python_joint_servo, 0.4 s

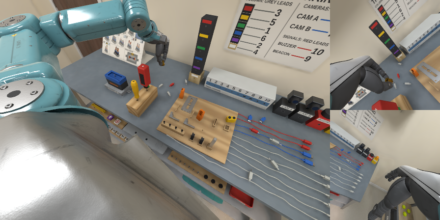R joints 109 93 -66 115 -88 91 -158, 369 -449 405, 0 0 -100, 100 0 0, 96, tips 15 -12 123, 21 106 124, 4 106 125. L joints 90 86 -78 121 64 -73 54, 448 420 263, 2 0 -100, -96 -28 -2, 2, tips 16 -34 125, 16 -59 126, 6 -45 62. Torso joints 380. Base. Head 45 52. Camera 98 53 569, 43 43 -79, 71 -71 0
right.servo_j([1.907, 1.624, -1.157, 2.010, -1.540, 1.589, -2.751])
right.gripper.move(0.096)
right.move_thumb(0.015, -0.012, 0.123)
right.move_index(0.021, 0.106, 0.124)
right.move_middle(0.004, 0.106, 0.125)
left.servo_j([1.574, 1.501, -1.366, 2.106, 1.111, -1.272, 0.946])
left.gripper.move(0.002)
left.move_thumb(0.016, -0.034, 0.125)
left.move_index(0.016, -0.059, 0.126)
left.move_middle(0.006, -0.045, 0.062)
torso.move(0.380)
base.move(0.000, 0.000, 0.000)
head.move(0.785, 0.912)

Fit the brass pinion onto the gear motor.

left.servo_j([1.558, 1.535, -1.342, 2.019, 1.037, -1.381, 1.099])
left.gripper.move(0.000)
left.move_thumb(0.018, -0.046, 0.121)
left.move_index(0.017, -0.048, 0.122)
